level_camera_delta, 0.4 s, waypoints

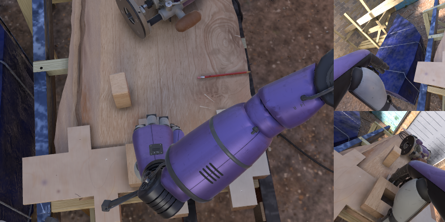R -74 1352 337, 0 100 0, -12 0 99, 154, tips 27 -8 218, 37 172 219, 7 171 219, -22 172 213, -48 171 185. L -426 1176 123, 0 100 0, 79 0 -62, 168, tips 26 18 216, 37 -182 218, 7 -183 219, -22 -184 213, -49 -181 180. Camera 1505, -2 94 34, 100 2 0

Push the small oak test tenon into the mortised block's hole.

R500434506500500500499t500500500i500499500m500500500r500500500l499501500 L500500500
